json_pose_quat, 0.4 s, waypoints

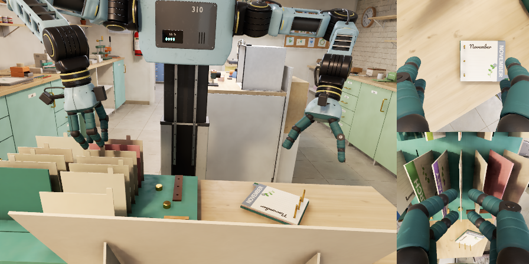R 461 -194 199, -4 17 -98, -100 0 4, 13, tips 19 -15 131, 19 15 131, -19 14 131, -19 -14 131. L 426 347 180, 36 -23 -91, -54 -84 0, 112, tips 18 66 131, 19 -66 131, -19 -66 131, -19 66 131. Base. Camera 1062 40 441, -94 2 -33, 0 100 4
{"right": {"position": [0.461, -0.194, 0.199], "rotation": [0.046, -0.703, 0.705, 0.077], "gripper": 0.013, "thumb": [0.019, -0.015, 0.131], "index": [0.019, 0.015, 0.131], "middle": [-0.019, 0.014, 0.131], "ring": [-0.019, -0.014, 0.131]}, "left": {"position": [0.426, 0.347, 0.180], "rotation": [0.061, 0.936, -0.276, 0.208], "gripper": 0.112, "thumb": [0.018, 0.066, 0.131], "index": [0.019, -0.066, 0.131], "middle": [-0.019, -0.066, 0.131], "ring": [-0.019, 0.066, 0.131]}, "base": [0.000, 0.000, 0.000]}

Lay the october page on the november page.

{"right": {"position": [0.460, -0.189, 0.156], "rotation": [0.045, -0.703, 0.705, 0.076], "thumb": [0.019, -0.014, 0.131], "index": [0.019, 0.015, 0.130], "middle": [-0.019, 0.015, 0.130]}, "left": {"position": [0.426, 0.348, 0.180], "thumb": [0.018, 0.066, 0.132]}}
